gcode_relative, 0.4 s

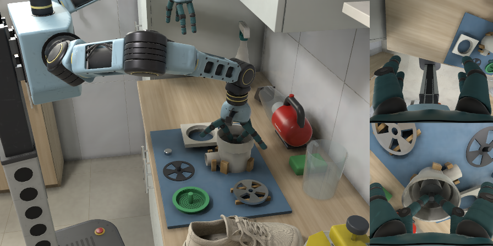R 480 -420 111, 0 0 -100, -70 71 0, 112, tips 19 -92 115, 19 92 115, -19 13 131, -19 -13 131. L 493 -22 346, 0 0 -100, 0 -100 0, 112, tips 19 66 131, 19 -66 131, -19 -66 131, -19 66 131. Camera -80 -1257 790, 37 77 -53, 90 -43 0

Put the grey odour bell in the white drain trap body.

T1 G91 G1 X0.5 Y2.6 Z-23.2 A0.1 B0.1 C-0.5 S111.7
